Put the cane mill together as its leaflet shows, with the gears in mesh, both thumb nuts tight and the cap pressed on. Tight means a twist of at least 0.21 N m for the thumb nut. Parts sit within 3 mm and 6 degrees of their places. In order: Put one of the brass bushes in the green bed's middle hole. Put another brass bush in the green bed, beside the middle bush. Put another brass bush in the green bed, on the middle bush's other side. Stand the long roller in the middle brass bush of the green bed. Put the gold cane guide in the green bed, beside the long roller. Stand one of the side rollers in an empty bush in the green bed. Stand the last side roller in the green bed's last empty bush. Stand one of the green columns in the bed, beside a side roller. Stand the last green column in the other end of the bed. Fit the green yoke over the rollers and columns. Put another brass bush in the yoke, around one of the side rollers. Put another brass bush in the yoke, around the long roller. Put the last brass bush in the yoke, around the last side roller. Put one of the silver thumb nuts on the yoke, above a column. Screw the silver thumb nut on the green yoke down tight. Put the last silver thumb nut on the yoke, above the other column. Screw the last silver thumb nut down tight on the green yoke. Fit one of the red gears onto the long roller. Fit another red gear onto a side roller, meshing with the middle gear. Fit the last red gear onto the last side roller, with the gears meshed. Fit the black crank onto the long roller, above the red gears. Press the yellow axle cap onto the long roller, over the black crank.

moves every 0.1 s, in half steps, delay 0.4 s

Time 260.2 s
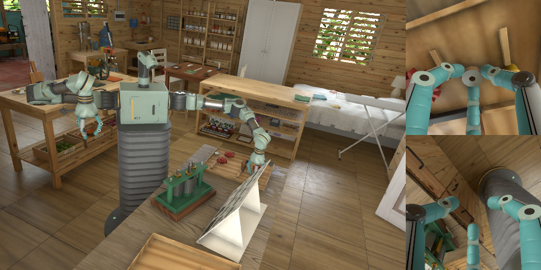C525 R386643535500600499500501600046t500469647i527516647m473515646e324610557 L603720599500600500480500402025t500520647i519489647m482490647e571637658

hold
Lt500484492m520511488
L498492501
L498478501
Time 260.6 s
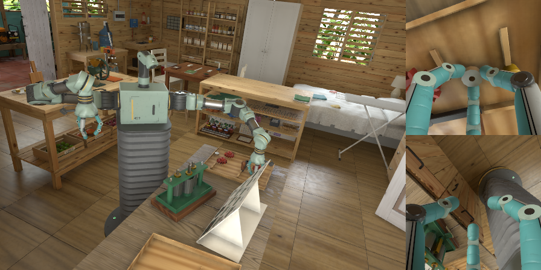C525 R386643535500600499500501600046t500469647i527516647m473515646e324610557 L603720599500600500480500402022t500518646i518489646m484491646e571637658

L494460501500498500500
L477440486500484500500
L452430470500466500500
L422426447500444500500
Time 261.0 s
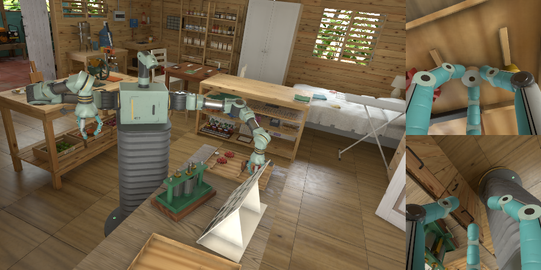C525 R386643535500600499500501600046t500469647i527516647m473515646e324610557 L603719599500600500480500402022t500518646i518489646m484491646e571637658

L401428433500428500500e498470467
L389428422500418500500
L386428418500414500500
L384428417500414500500
